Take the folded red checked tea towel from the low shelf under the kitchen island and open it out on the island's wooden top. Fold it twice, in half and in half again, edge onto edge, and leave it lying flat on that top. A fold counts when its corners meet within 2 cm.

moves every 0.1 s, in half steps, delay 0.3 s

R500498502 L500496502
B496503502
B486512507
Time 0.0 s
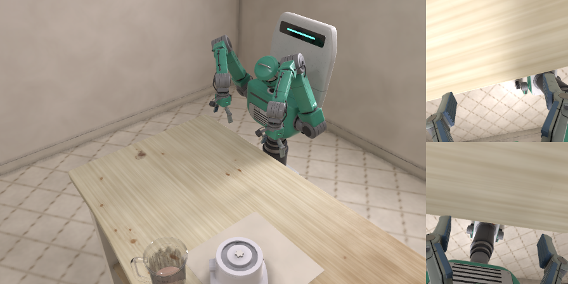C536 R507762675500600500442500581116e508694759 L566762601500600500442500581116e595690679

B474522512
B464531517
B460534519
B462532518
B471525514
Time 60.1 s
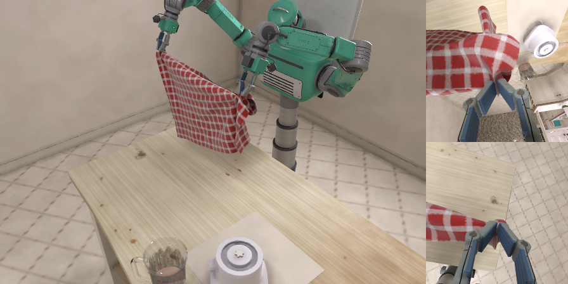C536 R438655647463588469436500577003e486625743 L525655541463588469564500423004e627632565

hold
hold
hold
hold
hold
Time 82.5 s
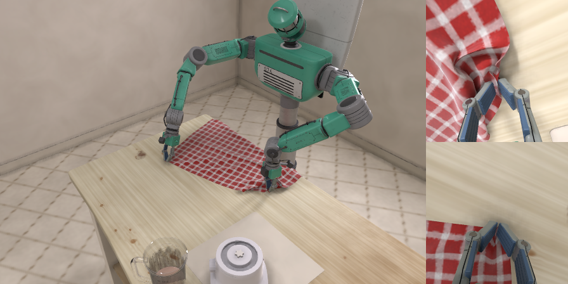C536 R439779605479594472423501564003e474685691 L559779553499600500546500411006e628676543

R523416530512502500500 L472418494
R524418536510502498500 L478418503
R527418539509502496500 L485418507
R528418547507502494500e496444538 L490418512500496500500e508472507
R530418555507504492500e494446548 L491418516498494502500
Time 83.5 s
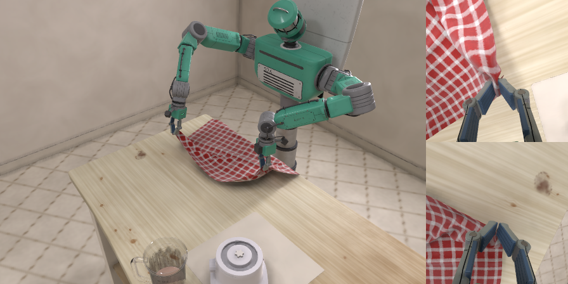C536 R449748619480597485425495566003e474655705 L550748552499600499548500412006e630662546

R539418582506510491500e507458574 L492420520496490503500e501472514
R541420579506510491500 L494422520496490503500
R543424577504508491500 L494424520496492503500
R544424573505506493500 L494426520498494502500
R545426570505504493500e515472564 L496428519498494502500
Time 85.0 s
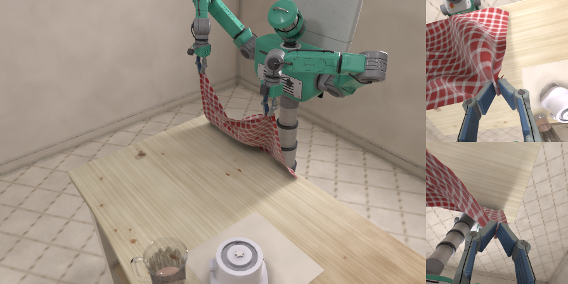C536 R483691672495600497435500576003e488625759 L554691571494600494563499422006e641638558

R552440555504502497500e494520530 L573438567505498495500
R556440554503502495500e508504529 L575440568505500495500
R560440553e505506523 L580442569505500493500
R557446547504500497500e506504517 L579448567505500493500
R537466531 L552466544
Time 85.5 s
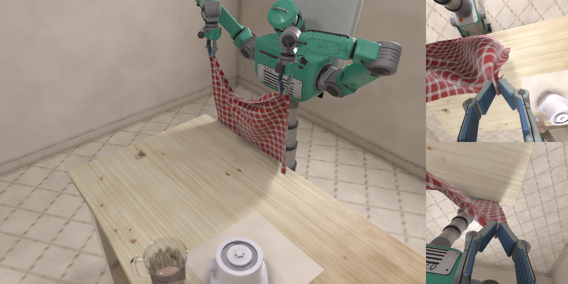C536 R495676686497600498436500577003e486631771 L570675586497600497564500423006e653633563

R515484511 L520486516504500497500
hold
hold
hold
R505496505
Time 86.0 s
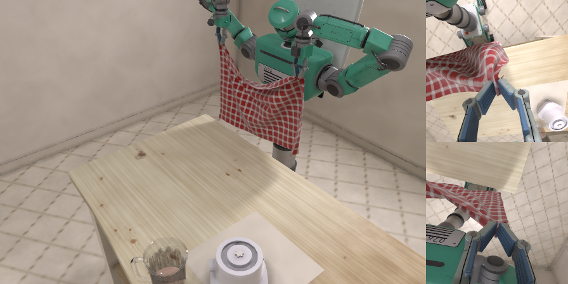C536 R506666695499600500436500577003e488631775 L585665599500600499563499423006e661631568

R508496507 L505496505
R508494507 L505496505
L505496503
hold
hold
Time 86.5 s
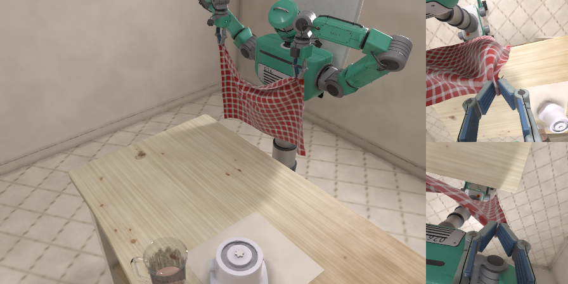C536 R506666695499600500436499577003e488631775 L585666599500600500563500423006e661631567

hold
hold
hold
hold
hold
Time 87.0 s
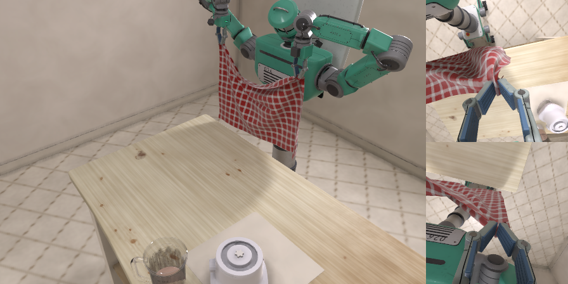C536 R506665695499600500436500577003e489631776 L585665599500600500563500423006e661631567

hold
hold
hold
hold
hold
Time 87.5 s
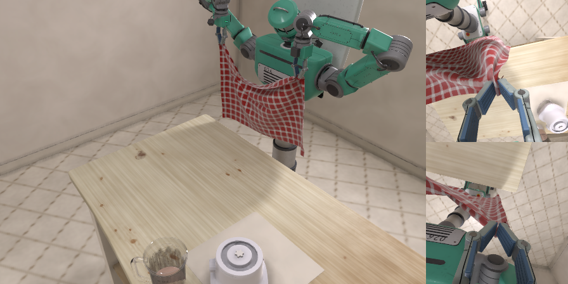C536 R506665695499600500436500577003e489631776 L585665599500600500563500423006e661631567

hold
hold
hold
hold
hold
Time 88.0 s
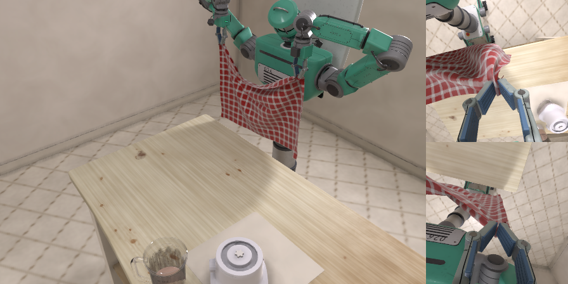C536 R506665695499600500436500577003e489631776 L585666599500600500563500423006e661631567

hold
hold
hold
hold
hold
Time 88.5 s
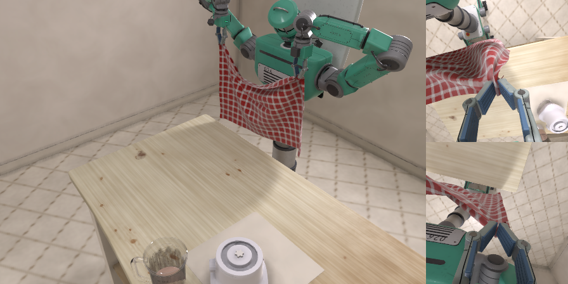C536 R506665695499600500436500577003e489631776 L585666599500600500563500423006e661631567

hold
hold
hold
hold
hold
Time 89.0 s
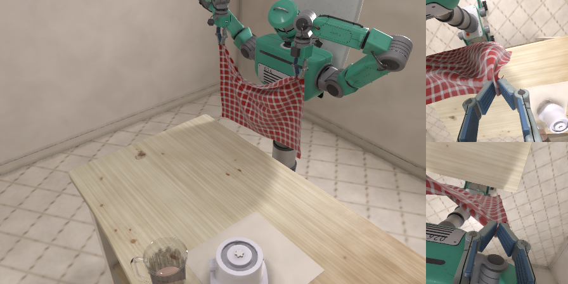C536 R506665695499600500436500577003e489631776 L585666599500600500563500423006e661631567

hold
hold
hold
hold
hold
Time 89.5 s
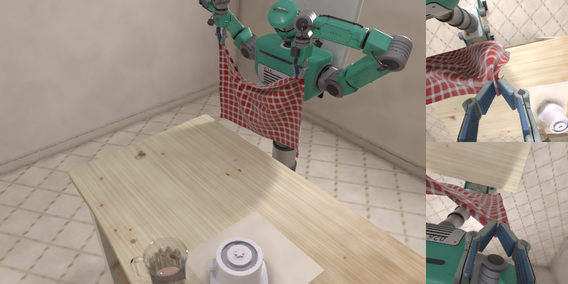C536 R506665695499600500436500577003e489631776 L585666599500600500563500423006e661631567

hold
hold
hold
hold
hold
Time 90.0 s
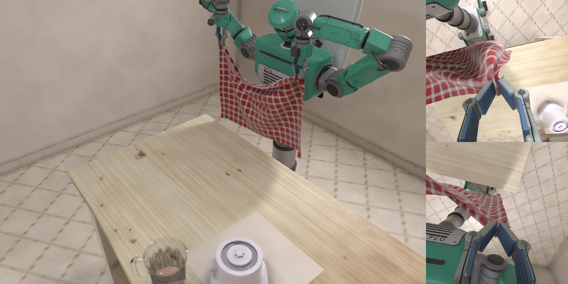C536 R506665695499600500436500577003e489631776 L585666599500600500563500423006e661631567

hold
hold
hold
hold
hold
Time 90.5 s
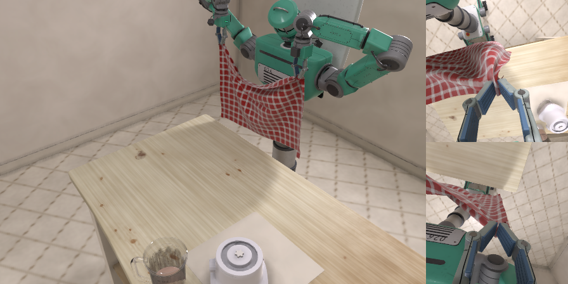C536 R506665695499600500436500577003e489631776 L585666599500600500563500423006e661631567

R493518514 L511518522500498500500e493512485
R483540524 L517540543e492518481
R479556527500500498500 L516554546e495516485
R481560518 L509556533
R485566507 L503564514
R489572496 L496572499
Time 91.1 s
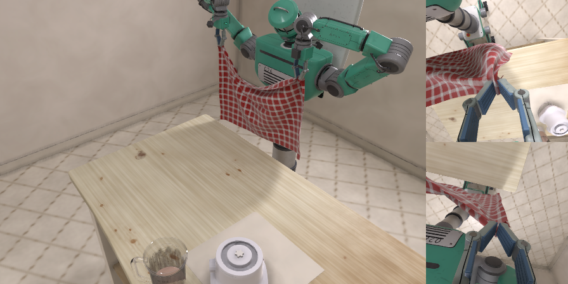C536 R505669697499600500436499577003e487634778 L587670603500600500564500423006e660633565

R489576488 L489578488
R484578483e473526487 L484580483
R479572480e472524481 L479574478
R475568479e473520479 L472566475
R470560474498500502500e477516476 L463562469499500504500
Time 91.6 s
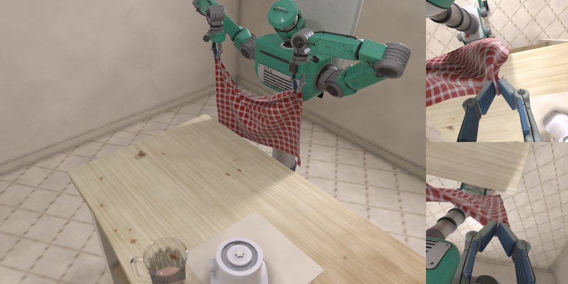C536 R500688698500600500436500577003e482641780 L586688606501600500564499423006e658636562

R462558467496500503500 L455560462497500505500
R455554460496500503500 L447554454e461510488
R448552456497500505500 L440552447497500505500
R443552453495500505500 L432550441495500505500
R440550449495500505500 L428550437495500507500
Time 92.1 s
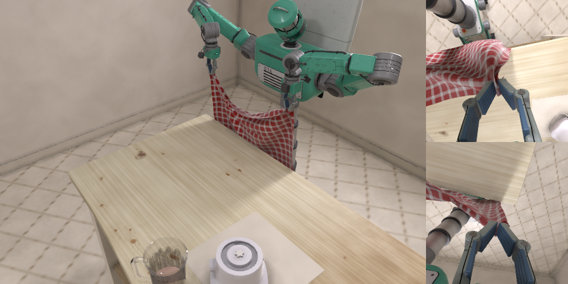C536 R493706692500600500436500577003e476646775 L577706598500600500564500423006e651641557

R438550448495500507500e476518454 L426550438495498507500
R436548448493500508500 L425550436493498508500
R436550448493500508500 L428550437493500508500e442528487
R436550448493500508500 L430550439493500508500e444532487
R438552446493500508500 L432552441493500508500e443534489
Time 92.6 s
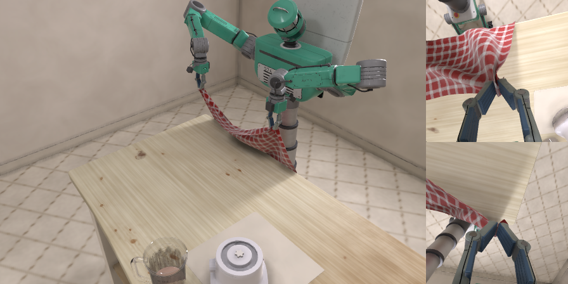C536 R478720679496600497436500577003e470649763 L560720583496600497564500423006e638645554

R435554444493500508500 L432554441493500508500
R433554444493500508500 L431554441494500509500
R431556443493500508500e483538440 L431556441494500509500
R431554441491500508500e483544440 L430556439492500510500
R428554439492500510500e487544437 L430556439492500510500
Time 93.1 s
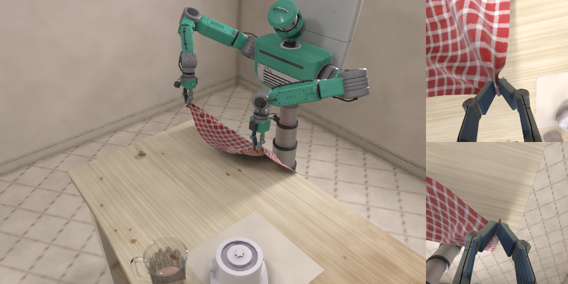C536 R461735665491599493436500577003e465655750 L541735568492599493564500423006e624652551

R428552439490502510500e491540437 L428552439492500510500
R431552441490500510500e493544436 L431550441492500510500
R433546442492500510500e495548438 L433546442490498512500
R435542444492500510500e498552439 L436544446492498512500
R435540444492500510500e501554436 L436540446492500510500
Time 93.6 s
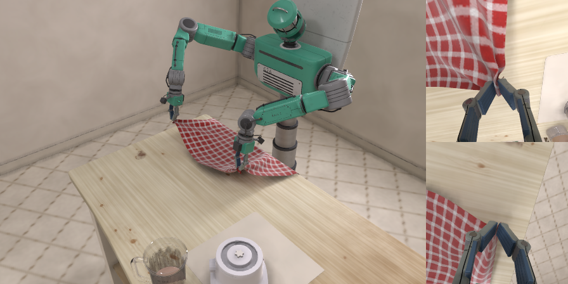C536 R442750650485598488436500577003e462664735 L523750552486598488564500423006e609663551

R436538446490500510500e503554438 L436536446492500510500
R438534448490500510500e506556442 L438534448492500510500
R440532449492500510500e512558440 L440534449492500512500
R447528454492502510500e514558438 L446530454492500510500
R455528460494502509500e517558443 L453528461492500510500
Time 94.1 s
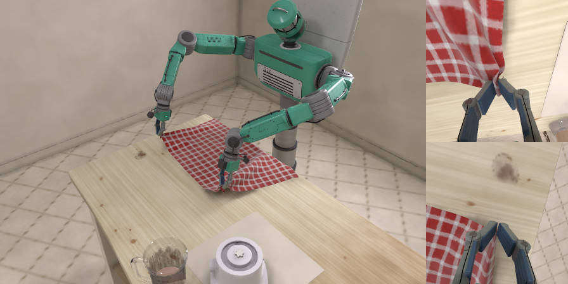C536 R425763636478596482436500577003e461676720 L506763538478596482564500423006e596676554

R463526469493500508500e517554454 L463526469493498508500
R470524476493500508500e516552460 L472522475493498508500e473536520
R477522480 L478522482495500507500e470548525
R485518485495500505500 L483518485495500505500e472548522
R492510491 L492512491
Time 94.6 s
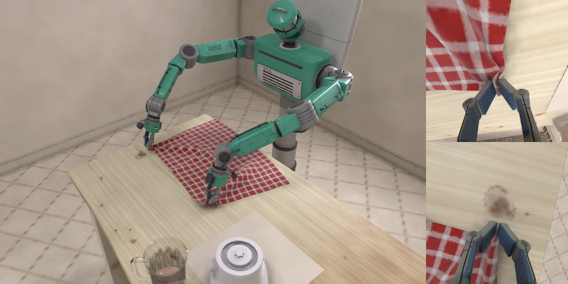C536 R412772625472593477436500577003e464689708 L493772527472593476564500423006e585689560

hold
hold
hold
hold
hold
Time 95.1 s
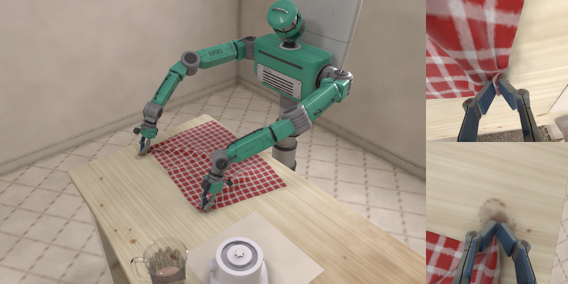C536 R407777621469591474436500577003e466696703 L488777523469592474564500423006e581696563

R504496501 L502496502
R504496499 L502496502
hold
hold
hold
R503496504
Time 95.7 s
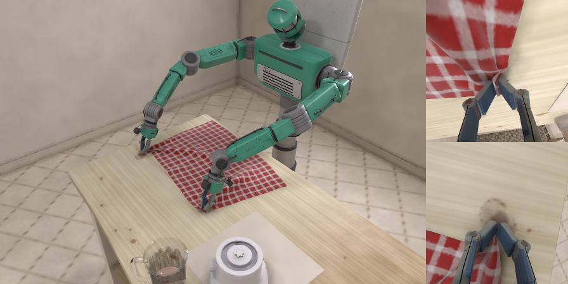C536 R407777621469591474436500577003e466696703 L488777523469591474564500423006e581696563

hold
L504496501
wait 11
R504500501 L503502504
R504504501 L503506504500500502505
R502506502500502500500 L504506501
R503504504 L506502499500498500519
L508500498500498500500
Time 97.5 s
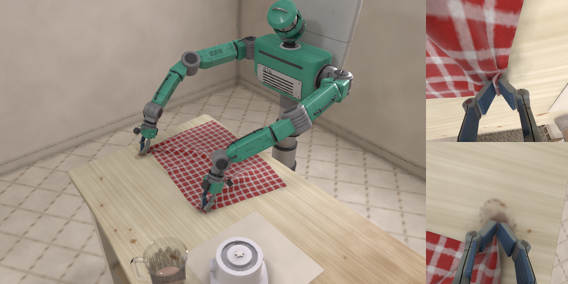C536 R407777621469591474436500577003e467696703 L488777523469591474564500423006e581696563

L507500496500498500527
R503498504500502502500 L511500492
L514500491
L520500486
R502498502500502500500 L523500481
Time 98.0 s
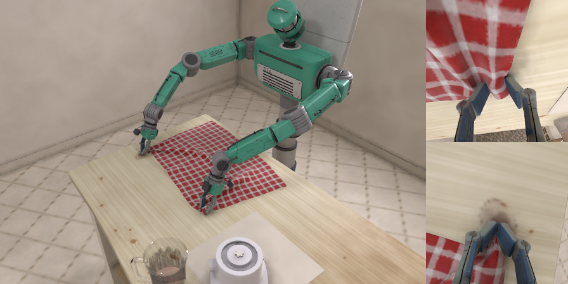C536 R407778621469591474437501577003e467697702 L489778522469591474565500424037e581697563

L524500477500498500500
L525500474
R504496501 L527500474
R504496501500500500508 L527500474
R504496501500502500500 L527500474498498500500
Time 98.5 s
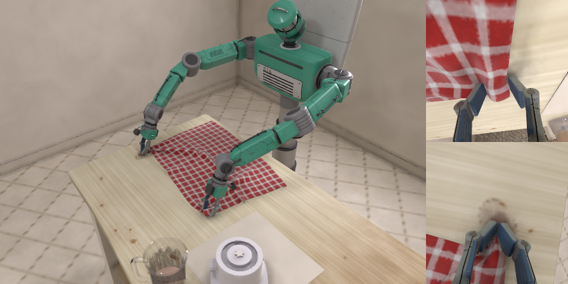C536 R407778621468591475438500578003e467697702 L493778518469591474566501425038e584697560

R504498501500502500522 L527500474
R502498502 L526500476
R501498504500500500537 L524500477
R500496508 L521500481
R497496513500502500500 L518500486500498498500
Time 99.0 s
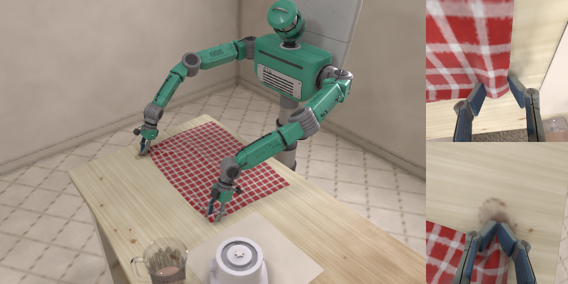C536 R407778621468591475439500579003e467697702 L498778511469591473567500425038e588696557

R493496514 L512500491
R492496512 L507500496
R494496511 L506500499
R496490511500502502500 L506494501500498500503
R500458508 L506462501
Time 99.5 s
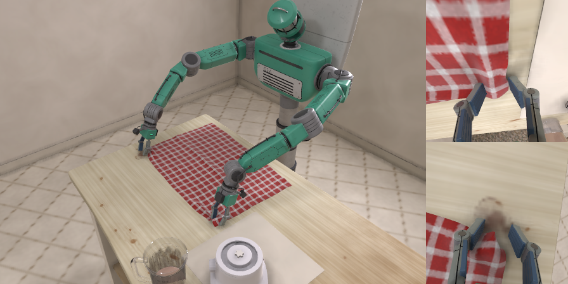C536 R406778622468592475439500580040e467697703 L502778507470591473567500426038e590696556

R503426504500500500500 L504426501e509468494
R507418505500498500500 L505416505500498500500e507466494
R510436508500494498500 L508436511500496500500
R510452508502490498500e496490511 L510452510502492498500
R510458510502488498500 L512456510502490498500
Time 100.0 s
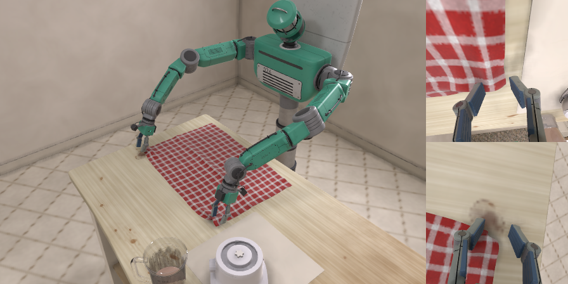C536 R404772624467591476440500580040e465691705 L502772506470591472568500427041e592692555

R517460515504484497500 L517458513504486497500
R520460518504482497500 L522458516504482497503
R524460519503478495500 L524460519505478495500
R525464521505474495500 L527464523505474495504
R528468525507470494500 L528466525507472494500
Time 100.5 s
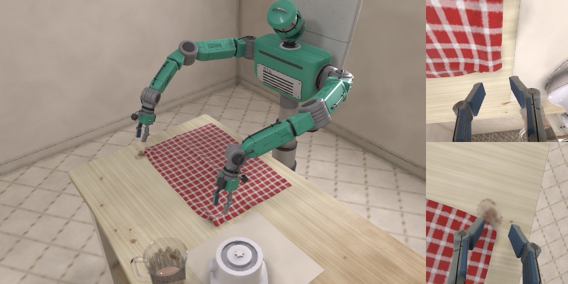C536 R407759626471592474433500574040e463684712 L505759508473592472573500432041e596682553

R532470526507466494503 L532468526507468494500
R537472529507462494500 L537472529509466494500e504486501
R538472533509460494500 L539472533509462496500
R542476536511456494500e495500524 L544476534511458496500
R544478536513452495500e496502521 L546476535513456495500
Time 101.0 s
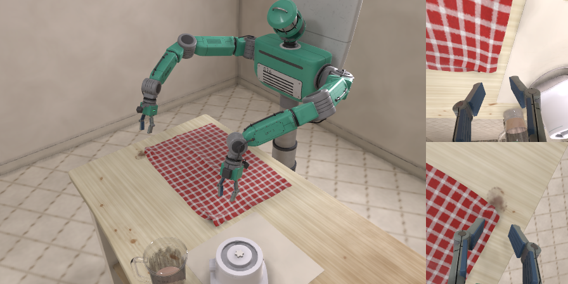C536 R413751631481594473417500556040e461678720 L511751513484594471587500451045e598673553

R547480539513450495500e496502519 L549480537514454497500
R550482543514446497500 L551482540514450499500
R554484544516442499500 L556486542516446499500
R555486548516440501503 L558486545516442501500
R557488549517436503503e498496519 L561488547517438503500
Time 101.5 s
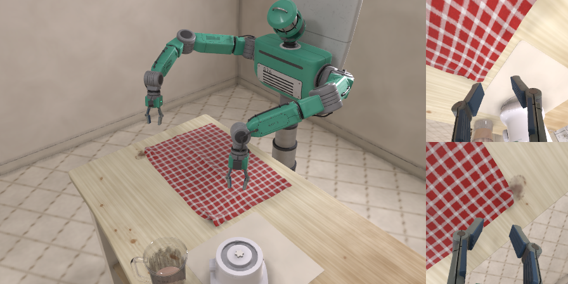C536 R423745640495597477402500519043e460675729 L522745521496597477599501486045e604666552

R560492553517434505500 L564490550519436504500
R562494554518430507500 L564492554520434506500e558492486
R560494551518432508500 L564496550518436508500e562498485
R542496534511454506500 L543498532511458506500
L519498512
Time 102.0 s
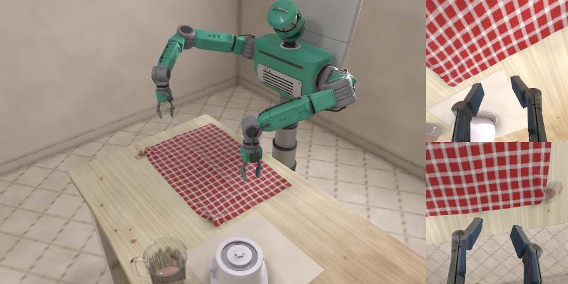C536 R437743652503600491407499464046e459672737 L537743533502600491593501538045e615660550

R500500502502498500500
hold
L498496502500500500500
hold
hold
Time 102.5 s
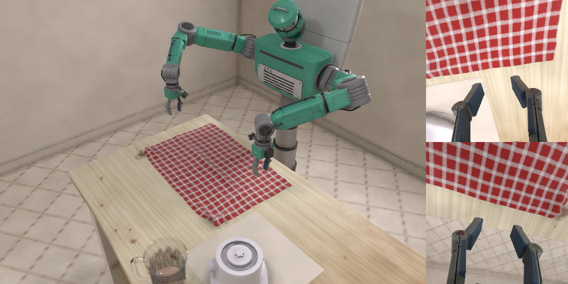C536 R446742658500600500423499436046e460670741 L545742539500600500577500564045e625658548

hold
hold
hold
R505538497500502500500 L489540488500504500500
R506580491500506500500 L474582473500508500500
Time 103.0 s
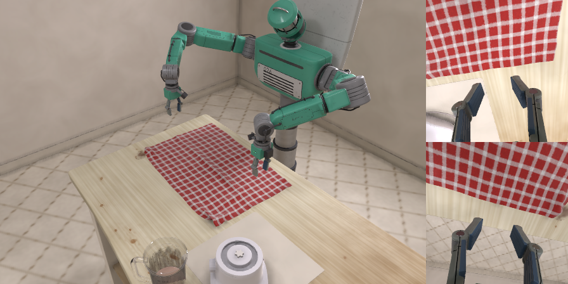C536 R445742658500600500423500436046e460670741 L545742540500600500577500564045e625658549

R505602487500506500500e493548465 L466602466500508500500
R503592487500506500500e493550469 L469592468500508500500
R507578492e496544470 L479580476498508500500
R507566494498504500500e498536472 L484570481498506502500
R505556497e499534476 L487558486498504502500
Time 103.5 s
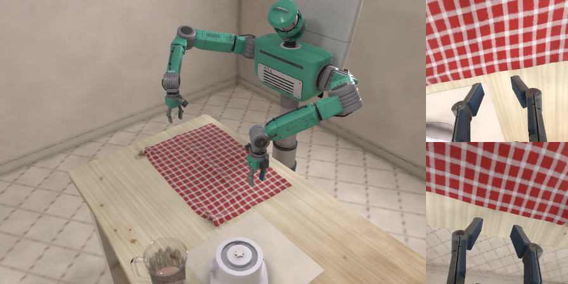C536 R446756656500600500421500438046e459675737 L540756535500600501580500561045e617666548

R504548497e500530480 L490548492
R502538500e500530488 L495538497
R502530502e500524490 L500530502
R503522504 L503522504
R502516502 L502516502
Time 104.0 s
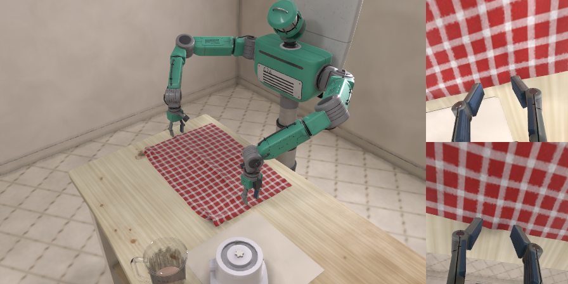C536 R447773654500600500420501440046e458684732 L536774530500600500582499557045e609678548

R500508502 L502508502
R502504502500502500500
L502504502
hold
R500502502500500500490 L502504502500502500490
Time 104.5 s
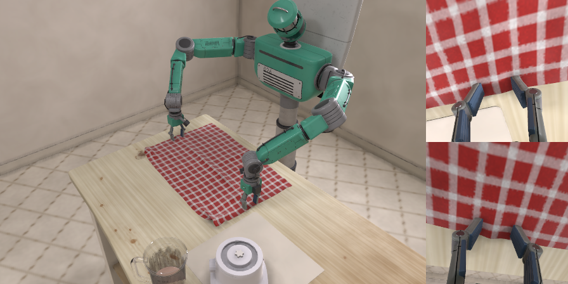C536 R447779654500600500420500440046e458687731 L535779530500600500582500557045e607681548

L502502502500502500490
R500502502500500500490 L502502502500502500490
R500502502500502500490
R500502502500502500490 L502502502500500500490
R502502502500502500490 L504502501500502500490
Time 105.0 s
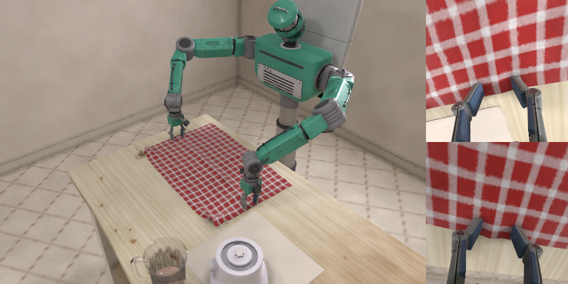C536 R447779654500600500419500441044e458687730 L535779530500600500583500556045e607681548

R502502502500502500490 L504504501500502500490
R502502502500500500490 L502504502500502500490
R500502502500500500490 L502504502500502500490
R500502502500502500492 L502504502500502500490
R500502502500502500493 L502504502500500500492
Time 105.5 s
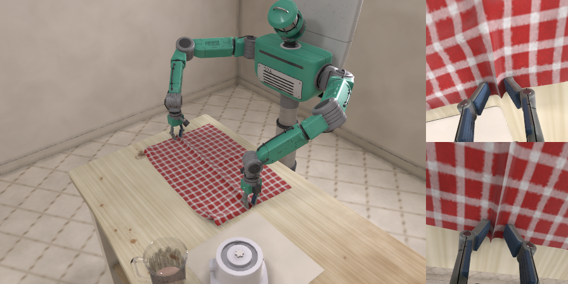C536 R447779654500600500418500442024e458687730 L535779530500600500583500555025e607681548

L502504502500500500493
R500502502500500500495
L504502501500500500495
hold
hold
